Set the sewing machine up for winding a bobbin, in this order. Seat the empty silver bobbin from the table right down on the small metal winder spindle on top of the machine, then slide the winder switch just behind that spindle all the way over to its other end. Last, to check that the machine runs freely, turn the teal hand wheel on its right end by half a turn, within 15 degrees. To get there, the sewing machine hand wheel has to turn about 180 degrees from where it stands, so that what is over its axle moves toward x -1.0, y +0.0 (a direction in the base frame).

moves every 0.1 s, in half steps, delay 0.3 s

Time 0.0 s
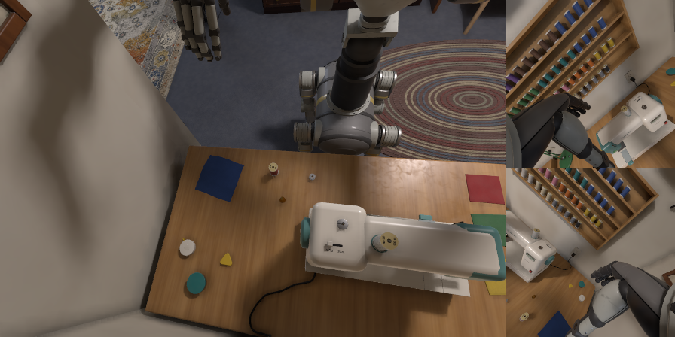C566 R473564336500600500485500401081t513490603i518589604m503589605r489590602l476588586e453542432 L560556296500600500515500599081t513510603i518411604m503411605r489410602l476412586e628559330

hold
R500510496e494512492 L498510496e491520487
R498528492502500500500e483538479 L499530490502500500500e480554467
R497548488504500498500e476564471 L497552486504500498500e484566457
R497552488e474578471 L499556488e502552462
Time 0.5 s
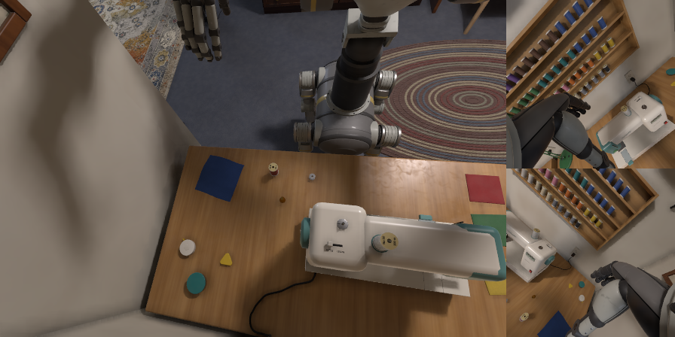C566 R474565336500600500485500401081t513490603i518589604m503589605r489590602l476588586e453543431 L560557296500600500515500599081t513510603i518411604m503411605r489410602l476412586e628560330

R500542498500500500500e473580477 L500542500500500500500e512532471
R503524512e479574483 L503522514e513516479
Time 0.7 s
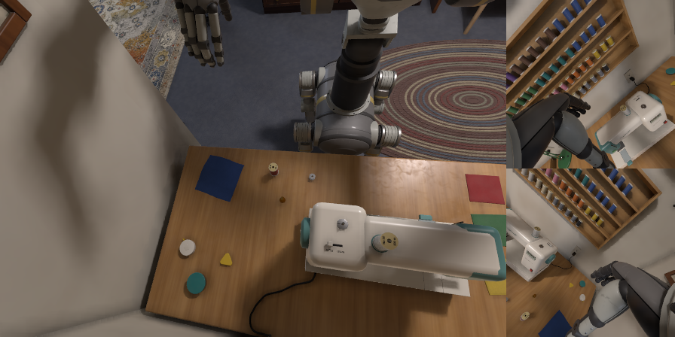C566 R473570335500600502485502401081t513490603i518589604m503589605r489590602l476588586e450549428 L560563294500600502515498599081t513510603i518411604m503411605r489410602l476412586e626568325

R503506518496500502500e486548493 L503502518496500502500e510500493
R501498510 L501494510
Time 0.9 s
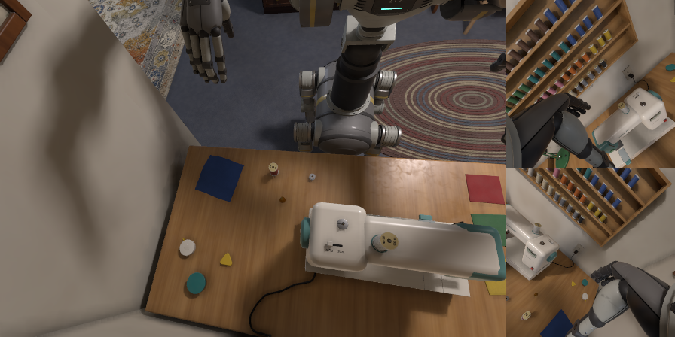C566 R473576334501600502485502401081t513490603i518589604m503589605r489590602l476588586e447558425 L560568293500600502515498599081t513510603i518411604m503411605r489410602l476412586e627572321

hold
hold
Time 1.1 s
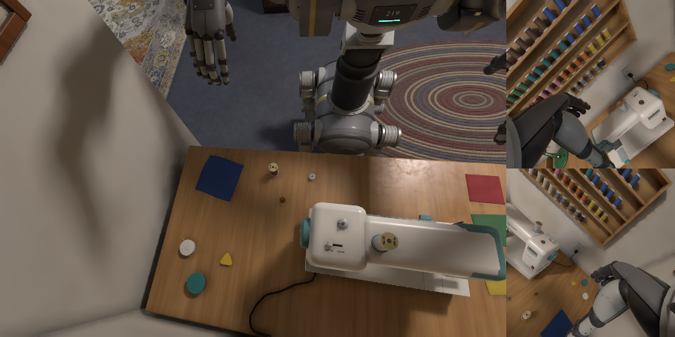C566 R473577335500600501485501401081t513490603i518589604m503589605r489590602l476588586e446565424 L560569295500600501515499599081t513510603i518411604m503411605r489410602l476412586e628573320

hold
hold
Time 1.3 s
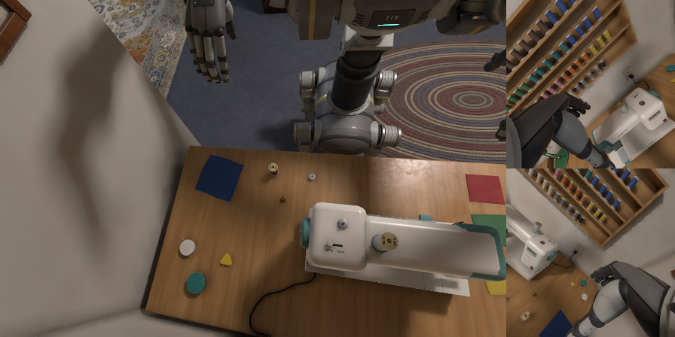C566 R474575337500600499485499401081t513490603i518589604m503589605r489590602l476588586e446565425 L560567296499600499515501599081t513510603i518411604m503411605r489410602l476412586e628571321

R500502500500500498500 L500500500
R504502504500500494500
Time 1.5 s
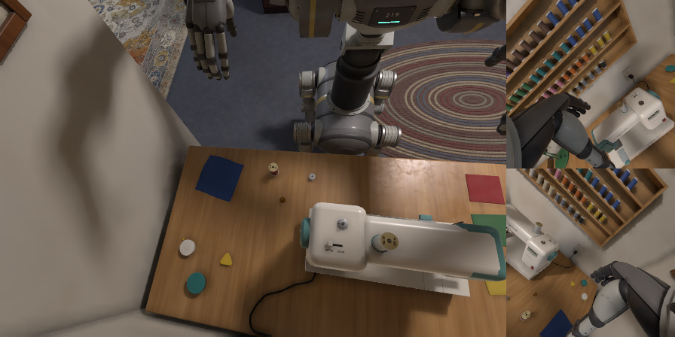C566 R473576336500600500485500401081t513490603i518589604m503589605r489590602l476588586e446564425 L560568295499600500515500599081t513510603i518411604m503411605r489410602l476412586e628572321

R506512500503500488500
R510522495503502482500e496508502
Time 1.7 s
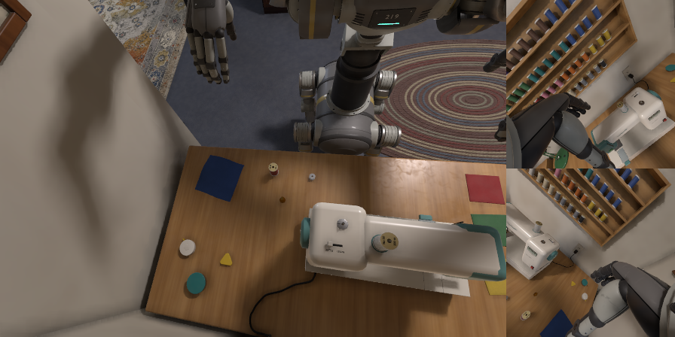C566 R473576336500600500485500401081t513490603i518589604m503589605r489590602l476588586e446565425 L560568295499600500515500599081t513510603i518411604m503411605r489410602l476412586e628572321

R516528495505502474500e496510506
R522530499506502464500e494516506
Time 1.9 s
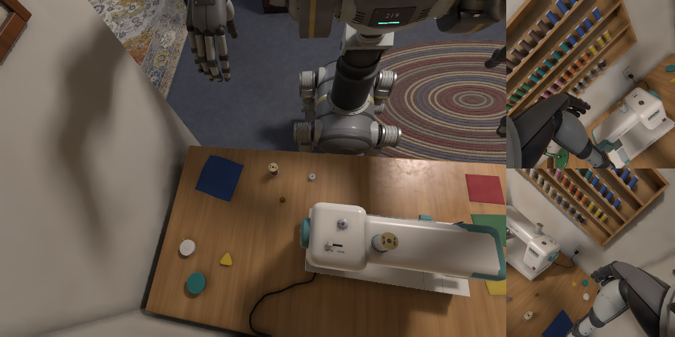C566 R474577336504600501485501401081t513490603i518589604m503589605r489590602l476588586e445566424 L560568296499600500515500599081t513510603i518411604m503411605r489410602l476412586e628572321

R526534497508506456500e490522503
R530536496509508450500e488526501
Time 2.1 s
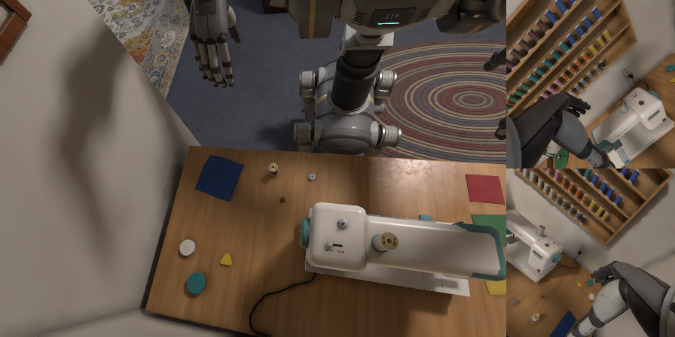C566 R476580336513599502484504401081t513490603i518589604m503589605r489590602l476588586e445566425 L560568295500600500515500599081t513510603i518411604m503411605r489410602l476412586e628572320

R536536494511510443500e486530501
R538532496516512435500e484534501
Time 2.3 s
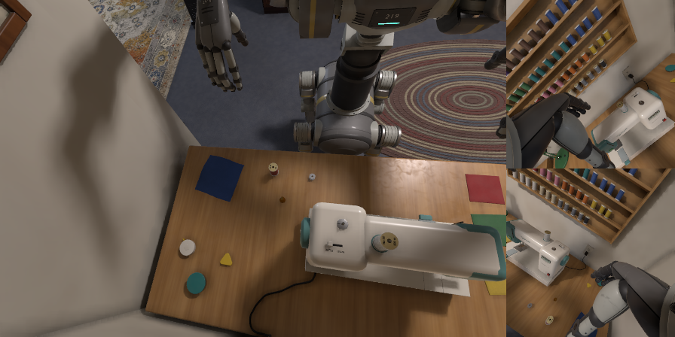C566 R479583336529596505483510402081t513490603i518589604m503589605r489590602l476588586e444569425 L560568296499600500515500599081t513510603i518411604m503411605r489410602l476412586e628572320

R540530494520514429500e484536499
R541524488522518423500e484540499
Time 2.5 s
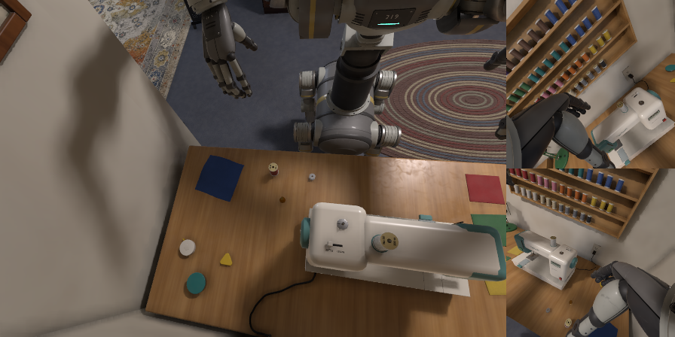C566 R484587335548588507483517403081t513490603i518589604m503589605r489590602l476588586e442572426 L560568295499600500515500599081t513510603i518411604m503411605r489410602l476412586e628572320

R539518484526522417500e484544499
R533512480533526412500e484546497
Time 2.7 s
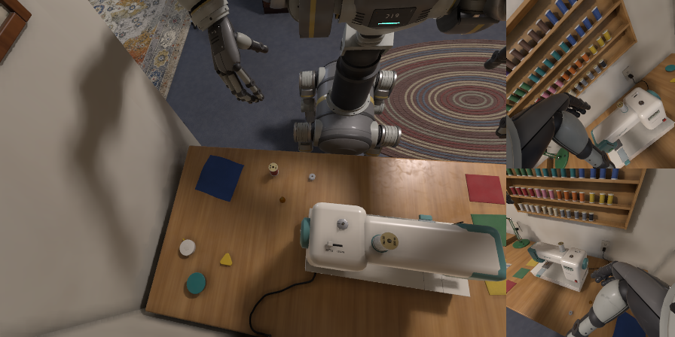C566 R489590335569572510484529405081t513490603i518589604m503589605r489590602l476588586e440576426 L560568296499600500515500599081t513510603i518411604m503411605r489410602l476412586e628572321

R525510473539528408500e484548493
R514512467545530406500e486550491
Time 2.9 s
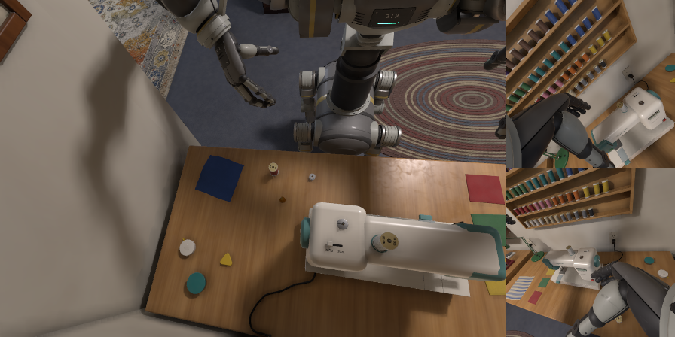C566 R494591333588547509487542410081t513490603i518589604m503589605r489590602l476588586e439580425 L560568295499600500515500599081t513510603i518411604m503411605r489410602l476412586e628572320

R504518456551532405500
R495528450559534403500
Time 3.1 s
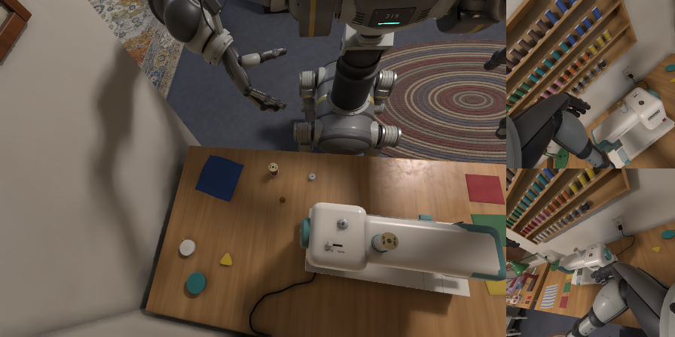C566 R497591331599514504496557418081t513490603i518589604m503589605r489590602l476588586e437585425 L560568296499600500515500599081t513510603i518411604m503411605r489410602l476412586e628572321

R489542445567534405500e489554485
R485560445575532406500e491554479 Le502494504
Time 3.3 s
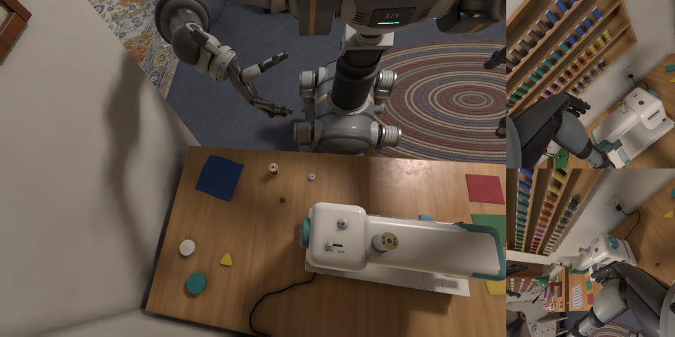C566 R498591326597479492510571430081t513490603i518589604m503589605r489590602l476588586e436591423 L560568295500600500515500599081t513510603i518411604m503411605r489410602l476412586e628572320

R485584443581530408500e491552475
R489612443589530413500e495546474
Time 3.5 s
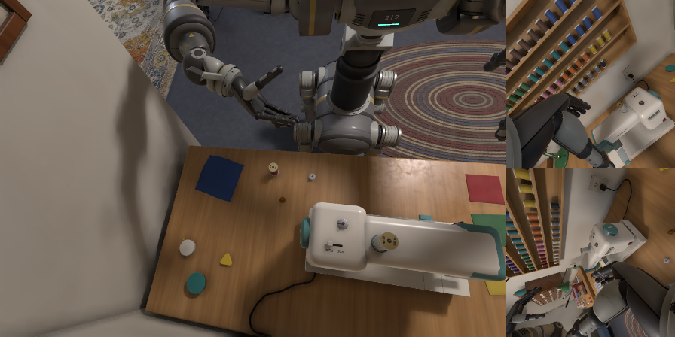C566 R496595319582451471529579446081t513490603i518589604m503589605r489590602l476588586e435596422 L560568295499600500515500599081t513510603i518411604m503411605r489410602l476412586e628572321

R497628452595530415500
R506642470603530417500
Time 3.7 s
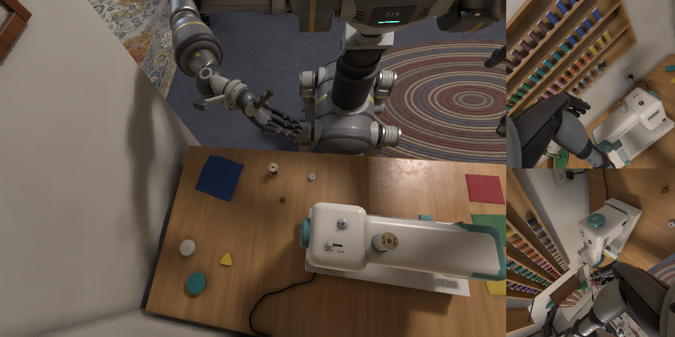C566 R494602312558439447551579466081t513490603i518589604m503589605r489590602l476588586e434602419 L560568296499600500515500599081t513510603i518411604m503411605r489410602l476412586e629571321

R515650489613530418500e499534476
R522648503618532422500e499522474
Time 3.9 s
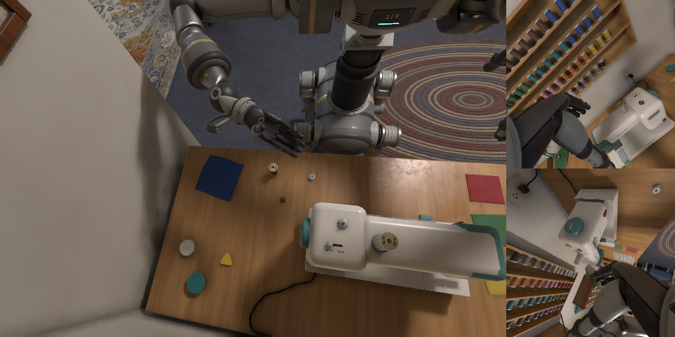C566 R492616306533447422572567485081t513490603i518589604m503589605r489590602l476588586e433607416 L560568295500600500515500599081t513510603i518411604m503411605r489410602l476412586e629572321

R525638519620536424500e499514474
R524614535610536436500e501508480 Le496506496
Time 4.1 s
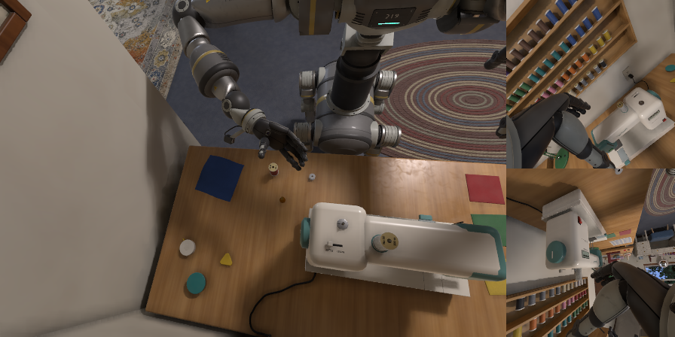C566 R493632304513474404588548499081t513490603i518589604m503589605r489590602l476588586e433611414 L560568296499600500515500599081t513510603i518411604m503411605r489410602l476412586e629571321

R520582543593534449500e501504484
R520562545582534456500e501500484
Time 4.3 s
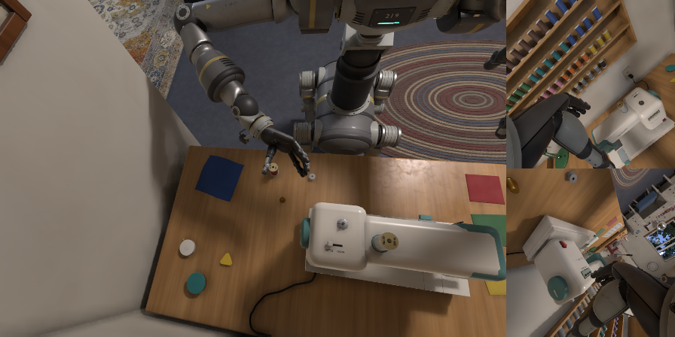C566 R495648305498517402598520502081t513490603i518589604m503590605r489590602l476588586e434613411 L560568295499600500515500599081t513510603i518411604m503411605r489410602l476412586e629571321

R516548545574534462500e501496488
R514534547568534468500e500496492
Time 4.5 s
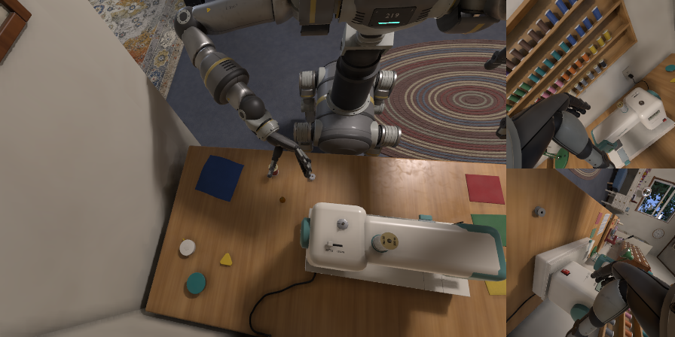C566 R497659310493551414600502493081t513490603i518589604m503590605r489590602l476588586e434613409 L560568296499600500515500599081t513510603i518411604m503411605r489410602l476412586e628572321

R511528549562532473500e500494492
R512522545557530479500
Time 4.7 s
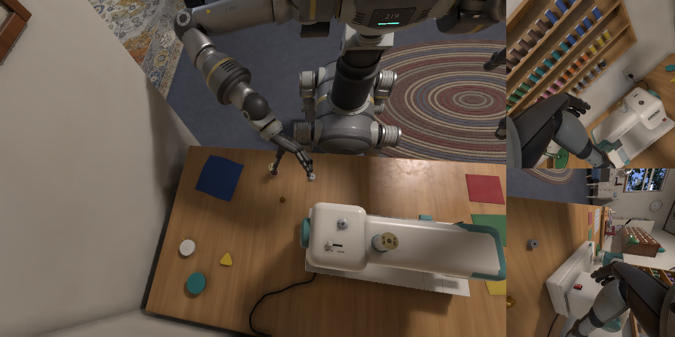C566 R498665315492573433597491479081t513490603i518589604m503590605r489590602l476588586e434613408 L560568295499600500515500599081t513510603i518411604m503411605r489410602l476412586e628572321

R510514541551528483500
R510510539543526486500
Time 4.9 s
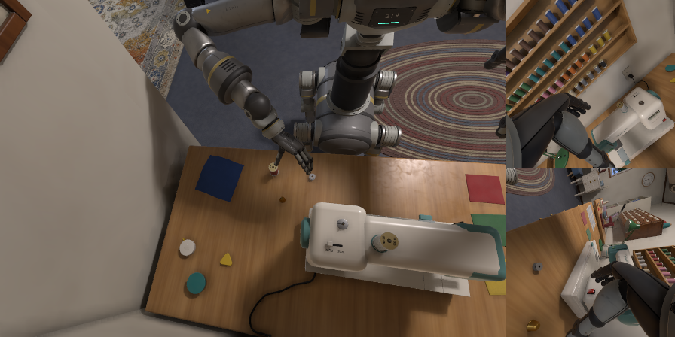C566 R500668321493588452593488465081t513490603i518589604m503590605r489590602l476588586e434612407 L560568296499600500515500599081t513510603i518411604m503411605r489410602l476412586e628572321

R506508534537522490500
R506506528530518492500
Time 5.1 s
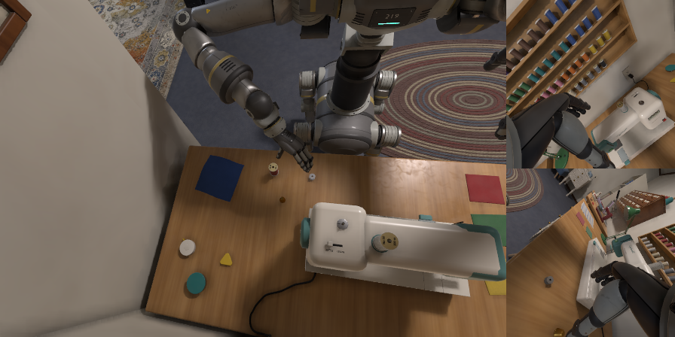C566 R501670326495596471588490453081t513490603i518589604m503590605r489590602l476588586e434612407 L560568295500600500515500599081t513510603i518411604m503411605r489410602l476412586e628572320

R505504522524514493500
R503502518518510495500
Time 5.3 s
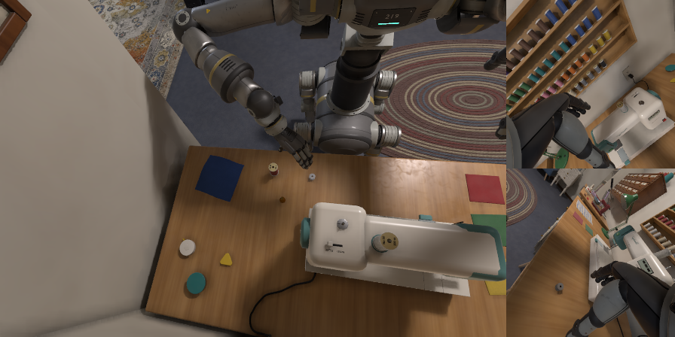C566 R502671331497599484583494445081t513490603i518589604m503590605r489590602l476588586e434612407 L560568296499600500515500599081t513510603i518411604m503411605r489410602l476412586e628572321

R503500512512508499500e500492494
R502500506506504500500
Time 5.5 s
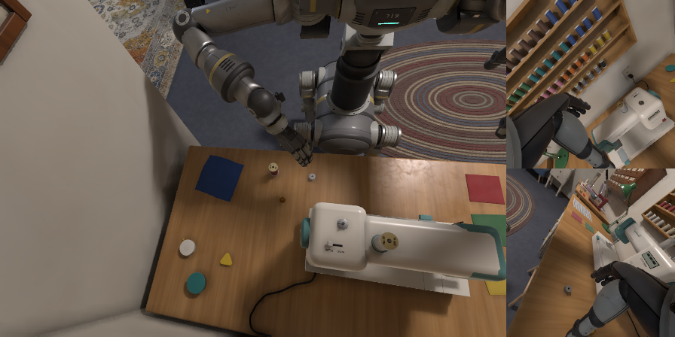C566 R502672334499600494580497440081t513490603i518589604m503590605r489590602l476588586e434612406 L560568295499600500515500599081t513510603i518411604m503411605r489410602l476412586e628572320

hold
hold
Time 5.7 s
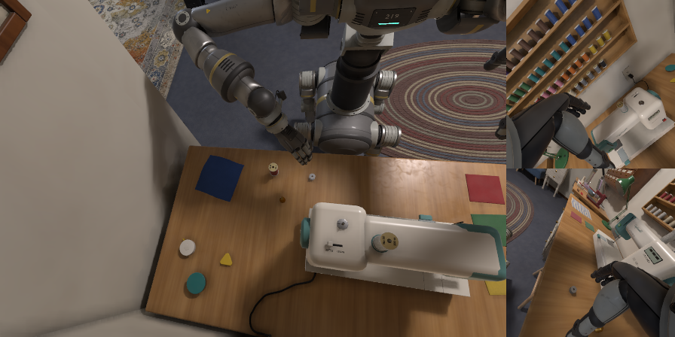C566 R503672335500600499578500437081t513490603i518589604m503590605r489590602l476588586e434611406 L560568296499600500515500599081t513510603i518411604m503411605r489410602l476412586e628572320

hold
hold
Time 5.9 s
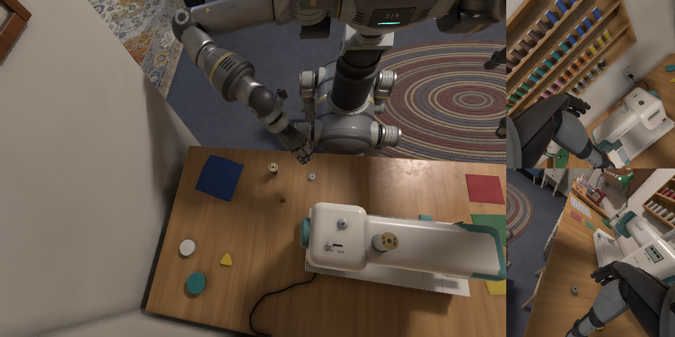C566 R503672336500600500578500437081t513490603i518589604m503590605r489590602l476588586e434611406 L560568295499600500515500599081t513510603i518411604m503411605r489410602l476412586e628572321

hold
Ri501500500r500495501l500499500
Rm501500500r500472498l501485506
Ri502500500r501448478l504459500
Rm502500500r502454460l506448478
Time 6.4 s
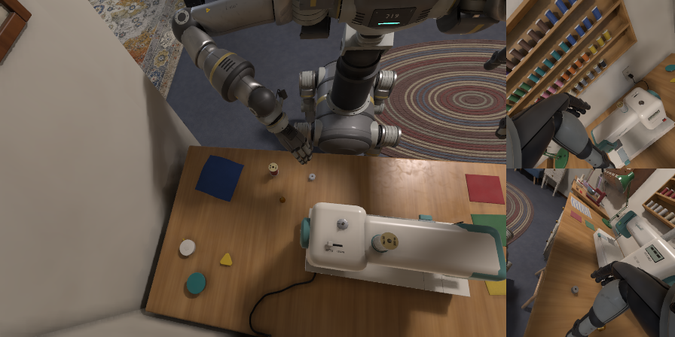C566 R503672335500600500578500437081t513490603i518589604m503590605r489590602l476588586e434611406 L560568295499600500515500599081t513510603i518411604m503411605r489410602l476412586e628572321

Rr501476459l504465462
Rr501494478l502487468
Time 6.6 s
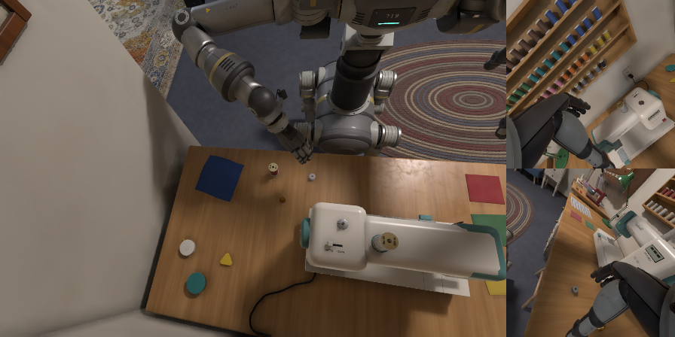C566 R503672335500600500578500437081t513490603i519589604m504589605r490570602l477578590e434611406 L560568295499600500515500599081t513510603i518411604m503411605r489410602l476412586e628572321

Rr500499494l500500485
Rr500500498l500500495
